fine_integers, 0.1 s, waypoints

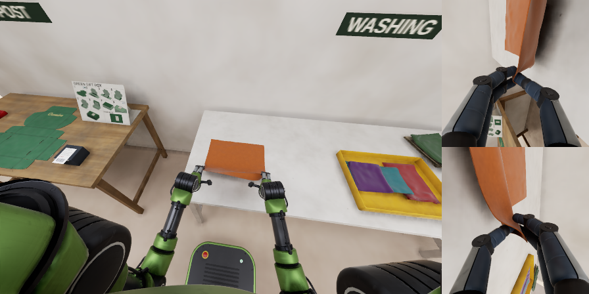R 520 -169 110, 86 -6 -50, 50 -3 86, 0, tips 0 -5 146, 12 4 147, -12 5 148. L 504 177 124, 87 -3 -50, -50 2 -87, 0, tips 0 5 146, 12 -5 148, -12 -4 148. Base. Head 8 52. Camera 106 11 861, 61 9 -79, 14 -99 0
52043,-16913,11030,16235,15265,8726,0,0,-510,14615,1152,391,14651,-1152,461,14808,50388,17687,12430,-15610,16124,-9307,0,0,499,14587,1151,-491,14784,-1152,-420,14780,0,0,0,1396,9073

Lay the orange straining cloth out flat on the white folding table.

49752,-16895,8888,16457,15448,8575,23,0,1051,13820,1151,-611,14173,-1151,-936,14164,47939,17681,10078,-15917,16448,-8980,0,0,-260,14326,1151,317,14466,-1151,293,14499,-8,22,0,1454,9057
